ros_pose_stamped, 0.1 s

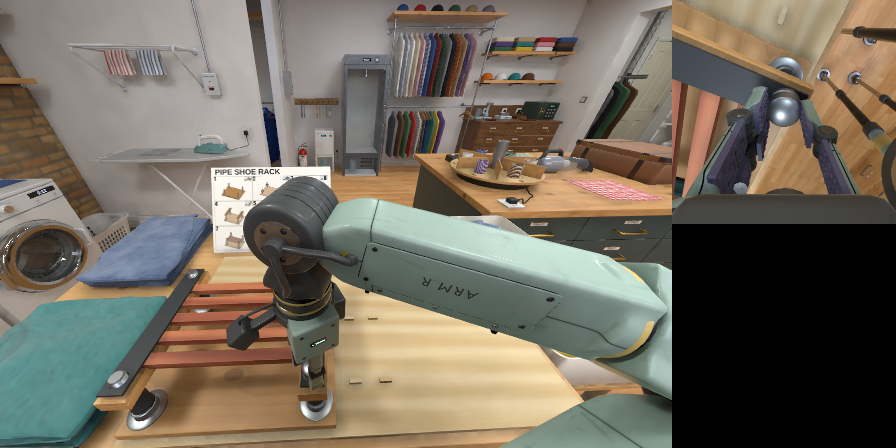R 418 -46 159, 0 0 -100, -99 -13 0, 29. Base. Camera 241 -28 510, 81 -26 -52, -31 -95 0
pose: {position: {x: 0.4183, y: -0.0463, z: 0.1593}, orientation: {x: -0.751, y: 0.660, z: 0.001, w: 0.002}}
gripper: {position: 0.0290}
base: {forward: 0.0000, left: 0.0000, turn_left: 0.000}

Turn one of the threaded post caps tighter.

pose: {position: {x: 0.4180, y: -0.0473, z: 0.1583}, orientation: {x: -0.572, y: 0.820, z: -0.001, w: -0.002}}
gripper: {position: 0.0003}
base: {forward: -0.0001, left: -0.0001, turn_left: 0.000}
